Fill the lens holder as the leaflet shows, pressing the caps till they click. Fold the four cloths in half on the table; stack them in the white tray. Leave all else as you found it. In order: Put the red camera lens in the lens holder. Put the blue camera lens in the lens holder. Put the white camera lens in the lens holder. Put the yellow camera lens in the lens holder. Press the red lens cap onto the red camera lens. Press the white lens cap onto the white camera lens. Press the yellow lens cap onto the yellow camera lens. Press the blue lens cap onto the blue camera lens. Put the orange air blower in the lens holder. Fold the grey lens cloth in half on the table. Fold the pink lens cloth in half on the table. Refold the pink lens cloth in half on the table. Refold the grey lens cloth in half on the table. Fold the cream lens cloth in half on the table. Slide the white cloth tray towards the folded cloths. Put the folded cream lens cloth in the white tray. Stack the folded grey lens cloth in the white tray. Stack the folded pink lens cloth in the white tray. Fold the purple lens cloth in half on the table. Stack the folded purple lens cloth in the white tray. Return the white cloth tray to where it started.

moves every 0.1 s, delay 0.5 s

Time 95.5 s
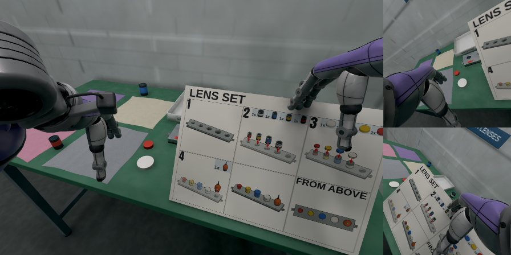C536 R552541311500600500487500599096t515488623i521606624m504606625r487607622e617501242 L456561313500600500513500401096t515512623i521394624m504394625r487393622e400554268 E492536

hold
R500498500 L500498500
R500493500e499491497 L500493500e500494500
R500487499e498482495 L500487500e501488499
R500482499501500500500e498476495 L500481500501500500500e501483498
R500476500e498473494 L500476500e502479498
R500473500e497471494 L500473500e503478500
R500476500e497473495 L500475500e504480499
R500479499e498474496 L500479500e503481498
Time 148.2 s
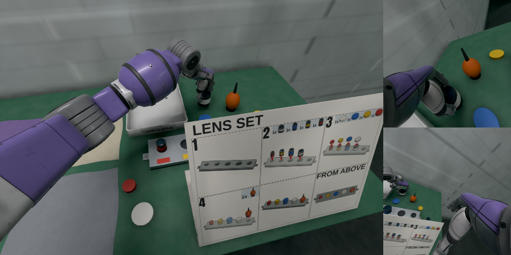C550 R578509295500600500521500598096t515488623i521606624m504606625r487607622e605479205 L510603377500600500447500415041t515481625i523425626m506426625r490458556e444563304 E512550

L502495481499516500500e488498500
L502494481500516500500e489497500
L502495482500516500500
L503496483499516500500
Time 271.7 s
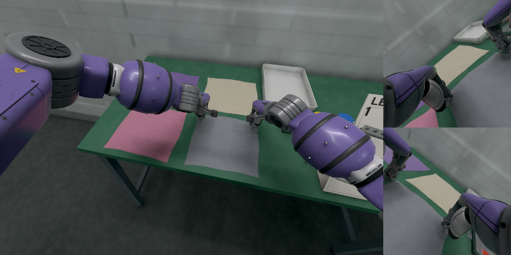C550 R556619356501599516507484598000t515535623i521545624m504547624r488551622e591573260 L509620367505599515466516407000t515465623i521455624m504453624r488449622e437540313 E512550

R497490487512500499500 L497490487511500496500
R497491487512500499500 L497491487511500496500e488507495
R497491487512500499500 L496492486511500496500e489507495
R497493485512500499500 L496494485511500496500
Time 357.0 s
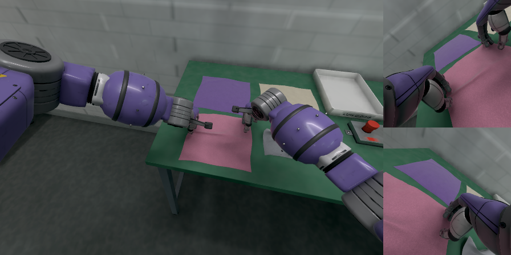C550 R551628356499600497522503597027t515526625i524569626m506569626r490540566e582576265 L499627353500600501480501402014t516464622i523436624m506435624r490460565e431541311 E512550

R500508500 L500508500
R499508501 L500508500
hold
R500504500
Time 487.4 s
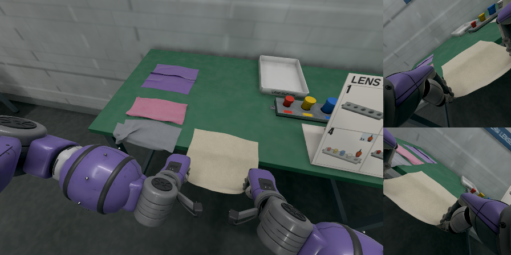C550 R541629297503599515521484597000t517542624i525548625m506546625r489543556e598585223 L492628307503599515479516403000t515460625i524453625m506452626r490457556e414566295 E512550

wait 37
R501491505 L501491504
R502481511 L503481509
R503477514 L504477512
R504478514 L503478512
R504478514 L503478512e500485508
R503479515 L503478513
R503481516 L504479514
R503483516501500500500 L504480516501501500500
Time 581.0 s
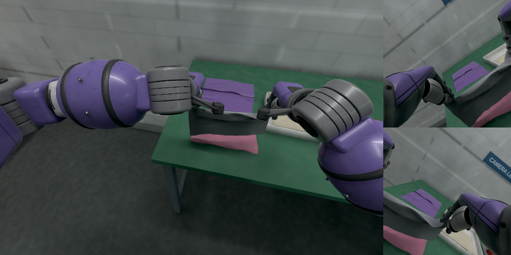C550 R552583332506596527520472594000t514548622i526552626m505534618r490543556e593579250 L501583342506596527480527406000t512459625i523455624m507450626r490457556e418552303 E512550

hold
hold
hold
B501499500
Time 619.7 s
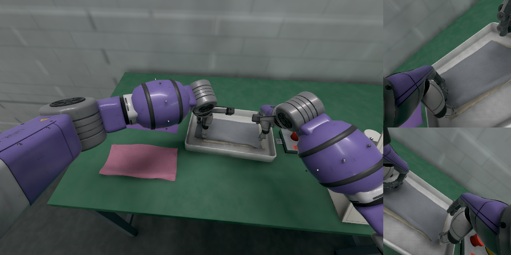C550 R557615342500600500516500599057t515518624i518591626m504589625r490540566e588582253 L511627352496598480484480403028t515484624i520469588m504413625r490460566e441564305 E512550

L499481498503500499500
L499488499
hold
hold
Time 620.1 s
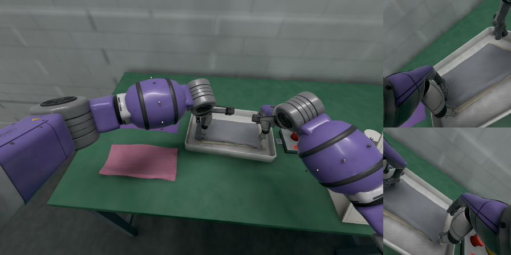C550 R557615342500600500516500599057t515518624i518591626m504589625r490540566e588582253 L510621350497598483484483403028t515484624i520469588m504413625r490460566e437562306 E512550

hold
B499502501
B497505502
B495511504
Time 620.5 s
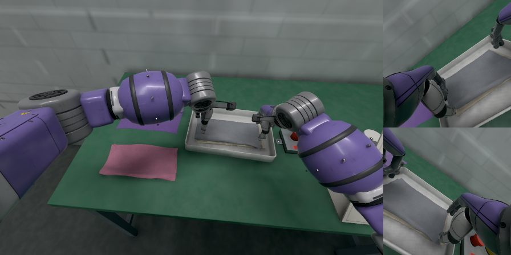C550 R557615342500600500516500599057t515518624i518591626m504589625r490540566e588582253 L510615350498599486484486402028t515484624i520469588m504413625r490460566e435559306 E512550

B493516506
B491522508
B488526510
B486530511
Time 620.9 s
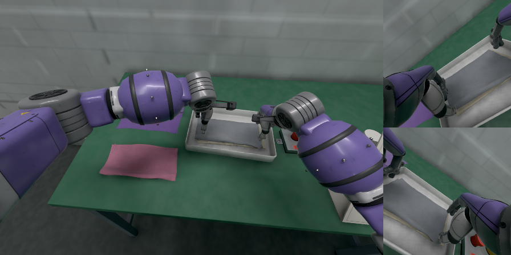C550 R557615342500600500516500599057t515518624i518591626m504589625r490540566e587582252 L510615350498599486484486402028t515484624i520469588m504413625r490460566e435559306 E512550

B485533512
B485535513
B484536514
B483537514
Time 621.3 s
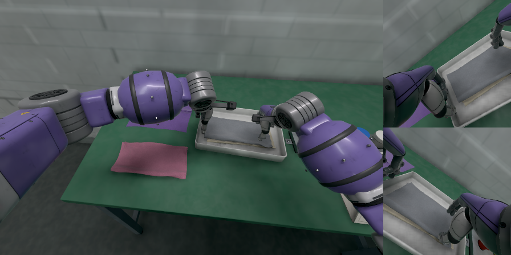C550 R557615342500600500516500599057t515518624i518591626m504589625r490540566e588582252 L510615350498599486484486402028t515484624i520469588m504413625r490460566e435559306 E512550

B483536514
B484535513
B486532512
B487529511
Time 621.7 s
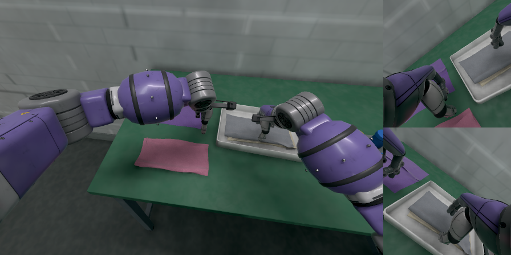C550 R557615342500600500516500599057t515518624i518591626m504589625r490540566e588582252 L510615350498599486484486402028t515484624i520469588m504413625r490460566e435559306 E512550

B489525510
B491520508
B493515506
B495510504
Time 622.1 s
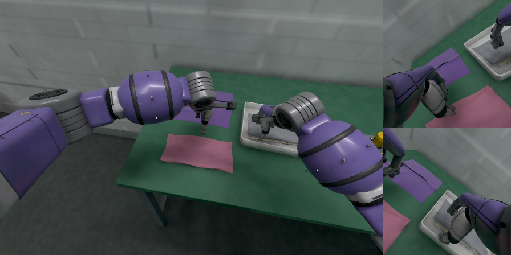C550 R557615342500600500516500599057t515518624i518591626m504589625r490540566e590582252 L510615350498599486484486402028t515484624i520469588m504413625r490460566e437559307 E512550

hold
hold
hold
hold
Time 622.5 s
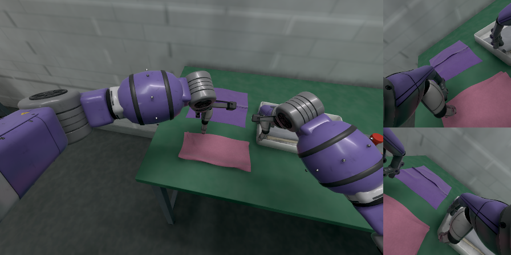C550 R557615342500600500516500599057t515518624i518591626m504589625r490540566e588582253 L510615350498599486484486402028t515484624i520469588m504413625r490460566e436559306 E512550

hold
hold
hold
hold
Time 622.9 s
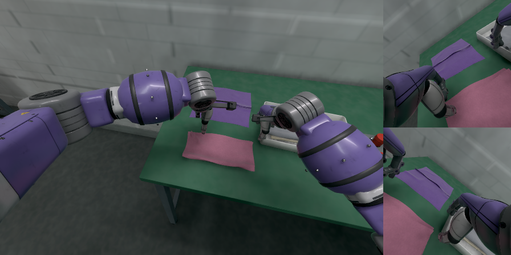C550 R557615342500600500516500599057t515518624i518591626m504589625r490540566e588582253 L510615350498599486484486402028t515484624i520469588m504413625r490460566e435559306 E512550

R495502489t500502500i506499500m502495501 L494502490501501500500t500494500i502478529m502505500
R490504478499501500500i506493500m502489501 L489504480502501500500i504460538m502510500
R488506473498502500500t500502500i505491500m501488500 L486506476502501500500i504462531m502512500
R488507474t500502500i502490500m500488500 L486506478502501499500
R487507474498501500500t500502500i500490500m500494500 L486507478502501499500t500492499i500497501m500501499r500500499
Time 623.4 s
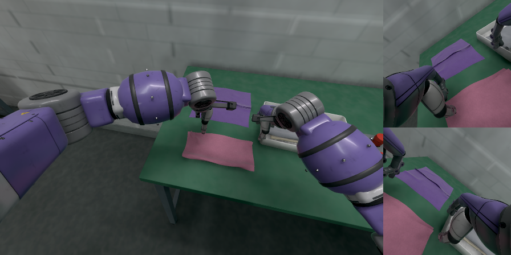C550 R557615342500600500516500599057t515518624i518591626m504589625r490540566e588582253 L510615350498599486484486402028t515484624i520469588m504413625r490460566e435559306 E512550

R486505474498501501500i500489500m500495500 L486506478502501500500t500499500i500498500m500504500r501500500
R487505474t500509498i499496499m500495498 L486506477502501500500r501500500e482501492
R488506473498501500500t499500500i500498500m500498500 L486505476502501500500r500500501
R489505475498502500500t500505499i500495499m500496499 L486505477502502500500r499500500
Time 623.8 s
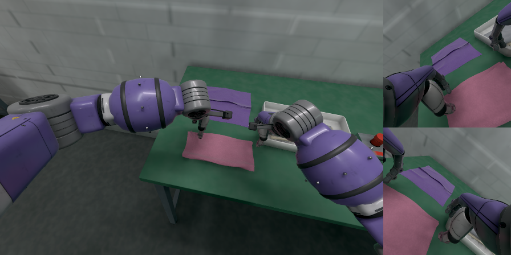C550 R553617333500600499518501598046t515520624i523584626m506578626r490540566e589585246 L506617342498599489482489402036t515478624i523432625m506423625r490460566e427562303 E512550

R488505476t501515496i499488498m500492498r500501498 L487505478t500501500
R492504484t501500500i500499500m501500500r500501500 L492503486501501500500
R497502494499500500500t500494501i500502501m500504501r500500501 L497501495
Ri501505501
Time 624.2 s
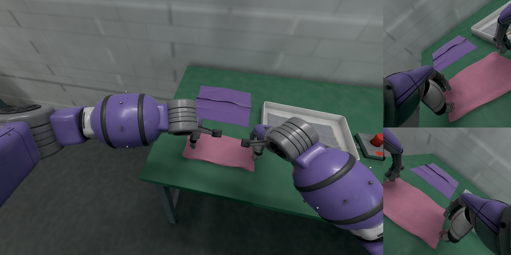C550 R548619322499600497519503598032t515525624i523574625m506571625r490540566e588588240 L499619332499600493481493402033t515476624i523429625m506428625r491460566e419563299 E512550

hold
hold
hold
hold
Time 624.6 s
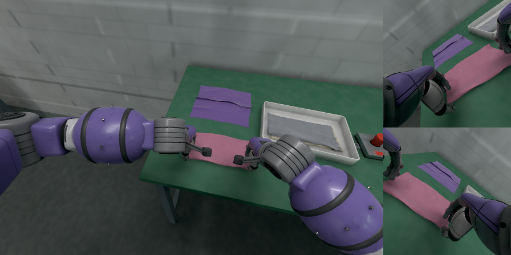C550 R544621314499600496521505598021t516531622i523568625m506567624r490541565e588590237 L495621325499600495479495402034t515477624i524429625m506429625r490460566e415564296 E512550

hold
L501500500
hold
hold
hold
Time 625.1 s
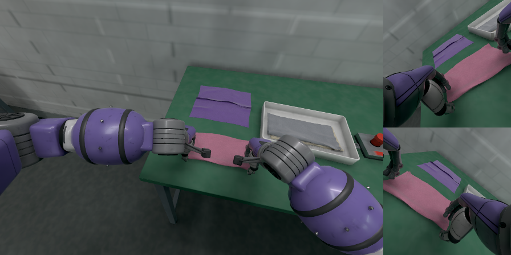C550 R544621314499600495521505598033t515523624i524571625m506572625r490540566e588590237 L495621325499600495479495402034t515478624i524428625m506429625r490460566e415564296 E512550

R500506501 L500506500
R499513501e501500498 L500513499
R499515500 L500516498
R500513500 L500514499
R500511500 L500512499
R500508500 L500509499
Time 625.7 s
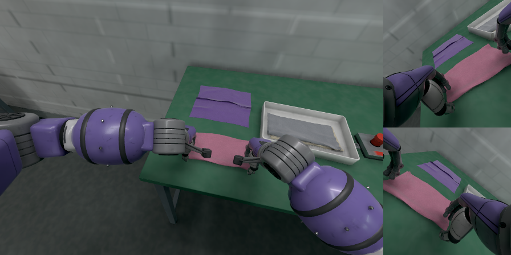C550 R544621314499600495521505598033t515523624i524571625m506572625r490540566e587590237 L495621325499600495479495402034t515478624i524428625m506429625r490460566e415565296 E512550

R500507500 L500507500
R500507500 L500506501
R500504503 L500504503
R501501505 L501502505
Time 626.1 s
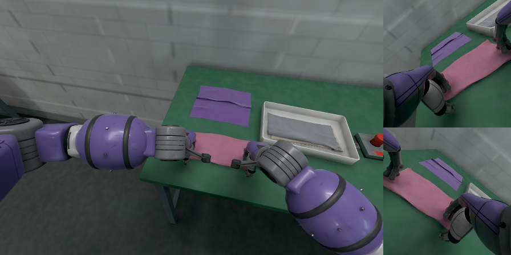C550 R544627314499600494521506598033t515523624i524571625m506572625r490540566e587591235 L495627325499600495479495402034t515478624i524428625m506429625r490460566e415567294 E512550

R501501507 L501501506
R501501507 L501501506
R501501506i500502501 L500501506m500498501
R502501506 L500501507i501498501m500497501
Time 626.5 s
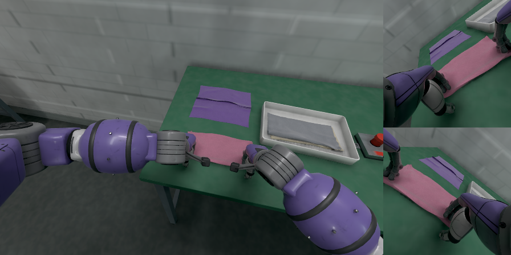C550 R544630314499600495521505598033t515523624i524571625m506571625r490540566e587591235 L495630325499600495479495402033t515478624i523429625m506429625r490460566e416568294 E512550

R502501506i500503501m501501501 L500501507e502496503
R502501506 L501501506i501497501
Ri501504501 Lm500497501
hold
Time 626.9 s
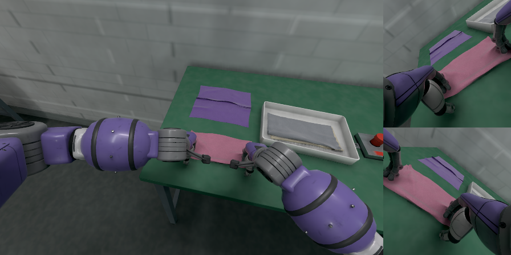C550 R544630317499600495521505598032t515523624i524570625m506571625r490540566e586591237 L496630327499600495479495402032t515478624i523430625m506430625r490460566e417568295 E512550

Ri501504500m500502500 Li500496500
R501502501
Ri500504500
hold
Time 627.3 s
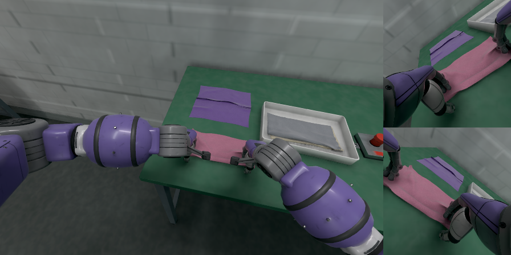C550 R544630319499600495521505598032t515523624i523570625m507571625r490540566e586591238 L496630330499600495479495402033t515477624i524430625m506429625r490460566e417567296 E512550

Rm499502501
hold
Li500499501
hold
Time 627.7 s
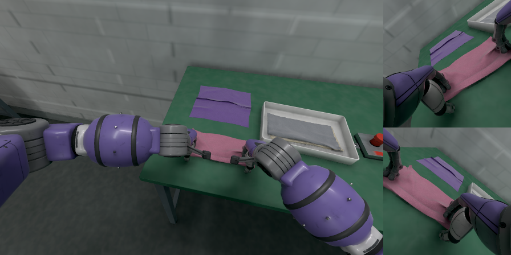C550 R545630319499600495521505598034t515523624i524572625m506572625r490540566e586591238 L496630330499600495479495402034t515477624i524427625m506429625r490460566e417567296 E512550

Li500500501
hold
Ri500502501
Rm500501501 Li500502499
R501502501500500500500t500504500i500496500m500495500 L500502501t500496500i500508499m500505500
R501502501501500500500i500494500 L500502502501500500500i500507499
R501502501502500499500i500494500m500495500 Lm500505500
R501502501502500499500t500503500i500494500m500495500 L499502500502500499500t500497500i500505500m500505500
Rt500503500i500494500m500495500 L500502500t500497500m500505500
R500501500i500494500m500495500 L500501500t500497500i500504500m500505500
Rt500503501i500494500m500495500 L500501501t500496500i500505500m500505500
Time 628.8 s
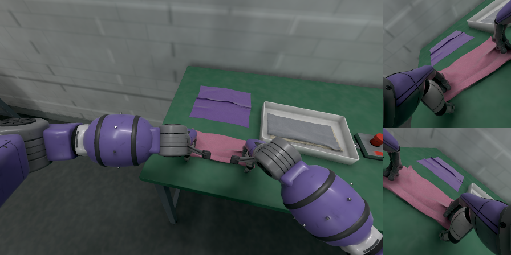C550 R545630320499600496521504598030t515524624i524570626m506569625r490540566e586591238 L496630330499600496479496402029t515476624i524433625m506430625r490460566e417567296 E512550

R500501499t500504500i500493499m500495500 Lt500496500i500505500m500505500
Rt500504500i500493499m500495500 L500500500t500496500i500505500m500505500
Rt500506500i500494500m500495500 L500500500t500496500i500506500m500505500
R500500501i500495500m500495500 Lt500496500i500506500m500505500
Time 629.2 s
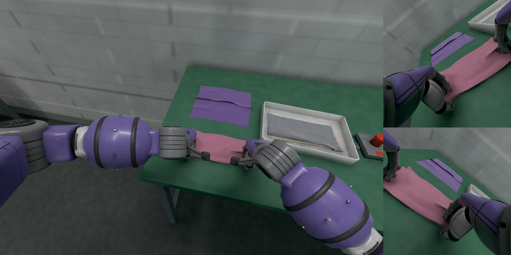C550 R545630320500600498521502598020t515528624i524564626m506563625r490540566e586591237 L496630331500600498479499402020t515472624i524438625m506437625r490460566e417568295 E512550

Rt500505500i500495500m500495500 Lt500496500i500506500m500505500
Rt500506500i500494499m500495500 Lt500496500i500506499m500505500
Rt499506500i500495499m500495500 Lt499496500i500506498m500505500
Rt499506500i500496499m500495500 Lt499495500m500505500
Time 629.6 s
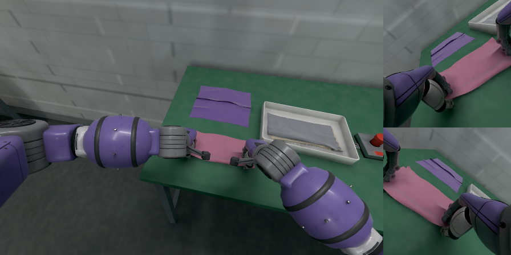C550 R545630320500600498521502598009t515532624i524556625m506557625r490540566e586591237 L496630331500600498479498402010t515468624i524443626m506442625r490460566e417568295 E512550

Rt500508499m500495499 Lt500495500m500505500
Rt501514495i498495498m500494496r500500499 Lt500493500
Rt503532486i495487494m498486491r500500497 Lt501486496i497504499m499507497
Rt506545473i492480489m497478485 Lt503469486i495512495m498515491r500500497
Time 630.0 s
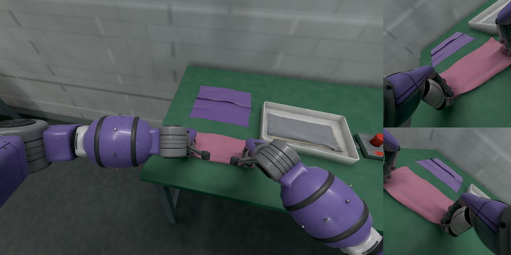C550 R545630320500600498521502598000t515537625i524550626m506552626r490540566e586591237 L496630331500600498479498402000t516464624i524450625m507448626r490460566e417568295 E512550

Rt507547471i492479489m496477485r500500497 Lt506455473i492520489m496522484
Ri493484491r500500497 Lt507454471i492522488m497523484r500500497
Rt506544472i493483490 Lr500500497
Ri493482490m497477485r500500497
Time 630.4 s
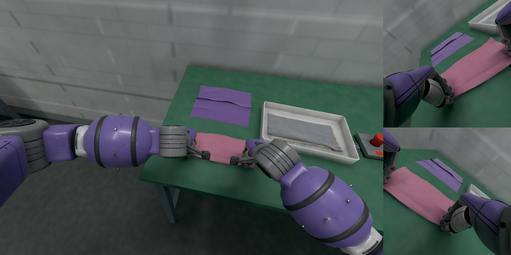C550 R545630320500600498521502598000t515539626i524549625m507551626r490540566e586591237 L496630331500600498479498402000t515463626i525451625m507451627r490460566e417567295 E512550

Rr500500497 Lr500500497
Lr500499497
Rr500501497
Lr500499497
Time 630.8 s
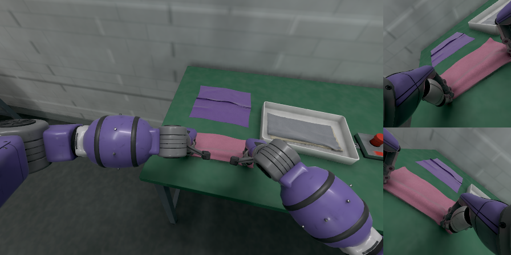C550 R545630320499600498521502598000t516545624i523546624m506550626r490540562e586591237 L496630331500600498479498402000t515459625i524452625m506452626r490460563e417568295 E512550

R501499500501500500500 L499499500
R501497499r500501499 L499498500501500500500r500499498
R500496499502500499500r500502499 L500497500502500500500
R500495499 L500497499502500500500t507462475m497518486r500499499
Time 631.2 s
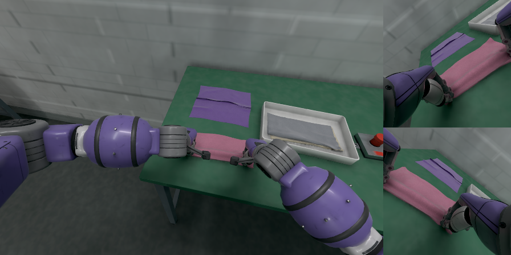C550 R545630320500600498521502598000t516545624i524546624m506550626r490540558e586591237 L496630331500600498479498402000t515459624i524452625m506453626r490459559e417568295 E512550

R500496499501500500500 L499495499502500500500r500499499
R500495499502500500500 L499495499
R500494497 L499494498502500500500i492519489
R500492496502500499500 L499492496503500500500
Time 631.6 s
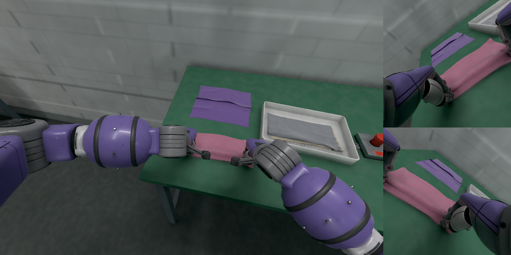C550 R545629320500600499521501598000t516545624i524546624m506550626r490542556e586591237 L496629331501600499479499402000t515452622i523455624m506456624r490458556e417567295 E512550

R499491495503500499500 L499492495503500499500
R499491494504500499500 L499492495503499499500m497519486
R499492494503500499500 L499492495503500500500
R499492495503500500500 L499492495503500500500
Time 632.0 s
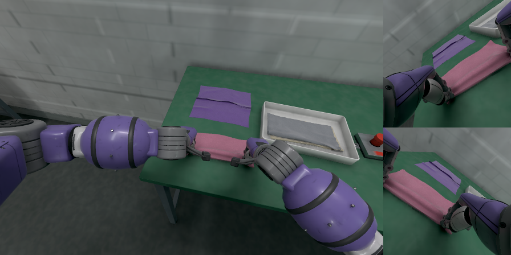C550 R545627319500600502521498598000t516545624i524546624m506550626r490543556e587591236 L496627330501600501479501402000t515452622i524454624m506455624r490457555e416567295 E512550

R500495497 L499495497
Lt506464476
hold
R500500500
